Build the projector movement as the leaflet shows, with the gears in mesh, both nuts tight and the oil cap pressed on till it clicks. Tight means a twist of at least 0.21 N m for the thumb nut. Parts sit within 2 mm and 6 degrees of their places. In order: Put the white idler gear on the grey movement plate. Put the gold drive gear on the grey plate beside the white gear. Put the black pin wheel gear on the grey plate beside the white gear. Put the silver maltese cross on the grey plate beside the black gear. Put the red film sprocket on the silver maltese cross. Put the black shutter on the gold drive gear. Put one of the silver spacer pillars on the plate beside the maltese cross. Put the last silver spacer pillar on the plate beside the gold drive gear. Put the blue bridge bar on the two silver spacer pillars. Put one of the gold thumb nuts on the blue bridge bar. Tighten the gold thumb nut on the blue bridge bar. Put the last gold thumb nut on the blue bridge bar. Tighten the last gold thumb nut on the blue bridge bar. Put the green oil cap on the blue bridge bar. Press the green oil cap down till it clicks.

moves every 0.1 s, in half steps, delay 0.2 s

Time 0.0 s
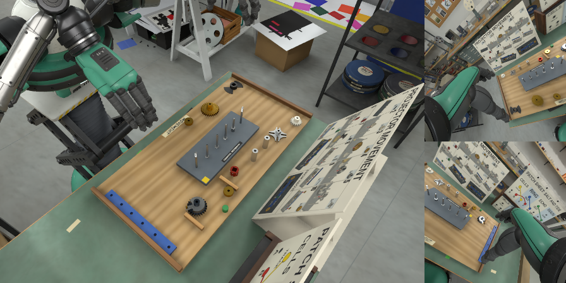C552 R460611359500600500582500443096t515488623i521606624m504606625r487607622l472604602e391607319 L512600431500600500418500557096t515512623i521394624m504394625r487393622l472396602e499612504

hold
R498492501e493486499 L498492501
R498476501e482460501 L497476502e496480500
R497458502499500498500e474438503 L497458502499500498500e493464499
R497452502e472432504 L497452502e491456500
R498458501e478440506 L498456501e491458500
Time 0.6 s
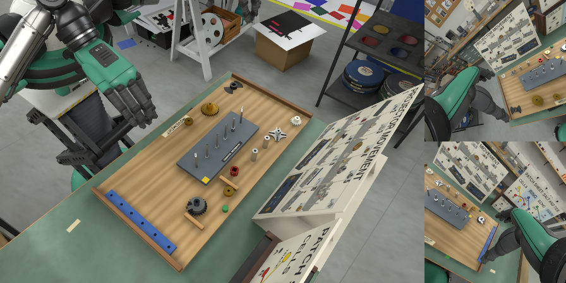C552 R460607359500600500582500443096t515488623i521606624m504606625r487607622l472604602e390603319 L512596431500600500418500557096t515512623i521394624m504394625r487393622l472396602e499610504

R502468499e482452505 L502470499e493468499
R503486498501500502500e488472502 L505488497501500502500e496482500
R503500496 Le499498498
hold
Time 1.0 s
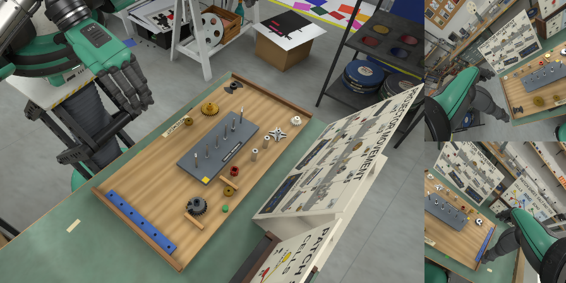C552 R459599360501600499582499443096t515488623i521606624m504606625r487607622l472604602e385591320 L512588432501600499418501557096t515512623i521394624m504394625r487393622l472396602e497602504

hold
hold
hold
B498505492
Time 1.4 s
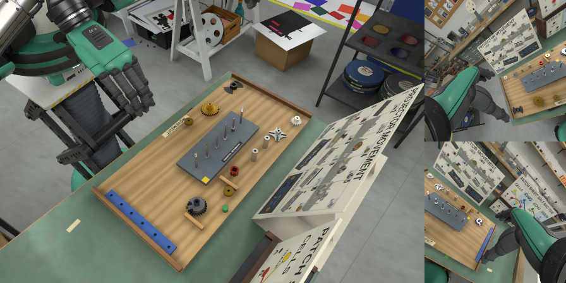C552 R460600359500600500582500443096t515488623i521606624m504606625r487607622l472604602e384590320 L513589431500600500418500557096t515512623i521394624m504394625r487393622l472396602e497602504

B496514475
B494524458
L502500508 B493530449
B492529450
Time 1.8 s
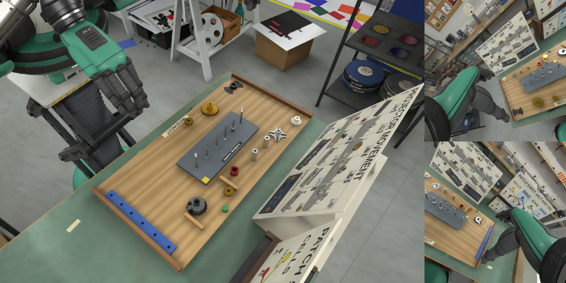C552 R456600359500600500579500439096t515488623i521606624m504606625r487607622l472604602e381590322 L513588428500600500421500561096t515512623i521394624m504394625r487393622l472396602e500602503

B494522461
B497512479
hold
hold
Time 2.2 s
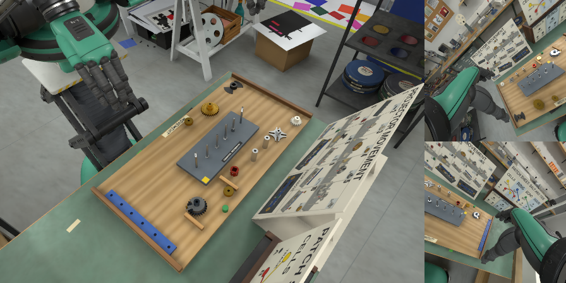C552 R451599363500600499571499430096t515488623i521606624m504606625r487607622l472604602e370590335 L515589425500600499429500570096t515512623i521394624m504394625r487393622l472396602e511602498

hold
hold
hold
hold
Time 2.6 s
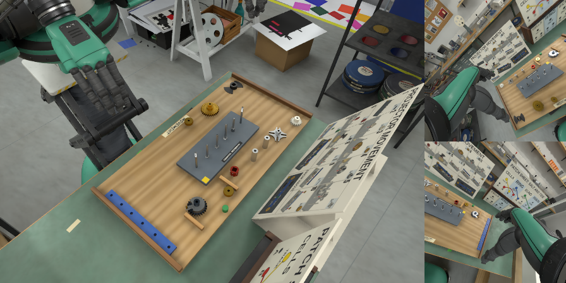C552 R450599361500600500571500429096t515488623i521606624m504606625r487607622l472604602e369590336 L515589423500600500429500571096t515512623i521394624m504394625r487393622l472396602e512602497

hold
hold
hold
hold
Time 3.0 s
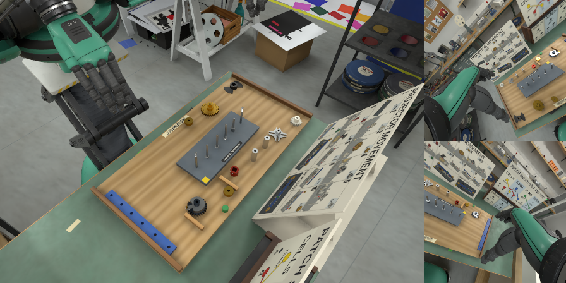C552 R450599362500600499571500429096t515488623i521606624m504606625r487607622l472604602e369590336 L515589423500600500429500571096t515512623i521394624m504394625r487393622l472396602e512602497

hold
Li501500500r500505501
Lm501500500r500528499l501515506
Li502500500m502500500r501560478l505546502
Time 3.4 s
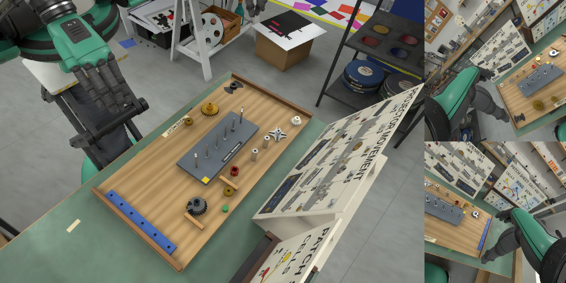C552 R450599362500600499571500429096t515488623i521606624m504606625r487607622l472604602e369590336 L515589424500600500429500571096t515512623i521394624m504394625r487393622l472396602e512602497

Lr502559452l507563478
Lr504534447l506547454
Ll504519457
Lr500500488l500500479
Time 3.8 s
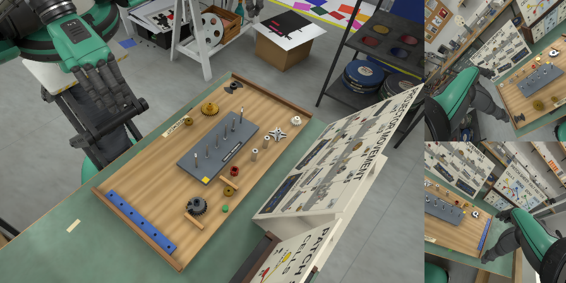C552 R450599362500600499571500429096t515488623i521606624m504606625r487607622l472604602e369590336 L515589423500600500429500571096t515512623i523395624m506394625r490458588l477454594e512602497

Ll500498495
L504506499t500496501i501507501m500504500l500500497
L517520496t500490501i501513501m500510500e496500524
L532536492t500489501i500514501m500512500e493494542
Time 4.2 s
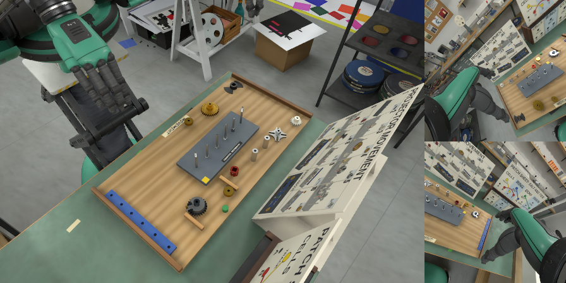C552 R450599362500600499571500429096t515488623i521606624m504606625r487607622l472604602e369590336 L515589423500600500429500571096t515512623i523395624m506394625r490460567l478460562e512602497

L547554487t500487500i500512500m500512500e489496550
L558566483t500488500i500511500m500512500e490510542
L567574481t500487500i500511500m500512500e492518528
L572580477t500487500i500511500m500512500e493524516
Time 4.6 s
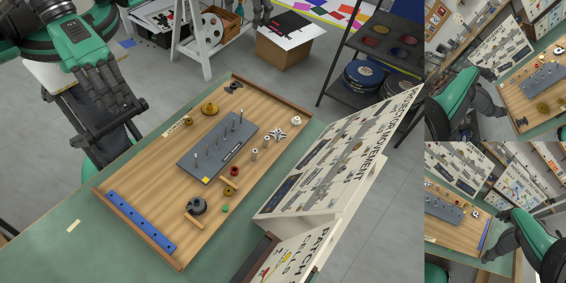C552 R450599362500600499571500429096t515488623i521606624m504606625r487607622l472604602e369590336 L522597421500600500429500571073t515498624i524412626m506408625r490460566l478461559e511601504

L572578477t500488500i500512500m500512500
L570578478t500490500i500511500m500512500
L569580480t500491500i500506500m501510500
L567580478497500497500t500498500i500504500m501505500
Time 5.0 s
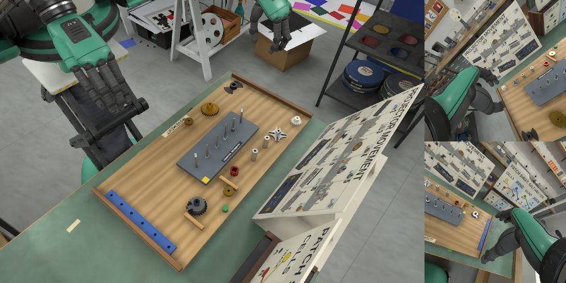C552 R450599362500600499571500429096t515488623i521606624m504606625r487607622l472604602e369589336 L537614417499600500429499571043t515483624i524426626m506423625r490460566l478461559e510605508

L567580478496500495500t500497500m500503500
L567582478t500500499
L564586481497500497500t500494499i499504499m500504499r500500498l501500499
L561588483497498497500t500498500i500500499m500501500r500499500l501500500
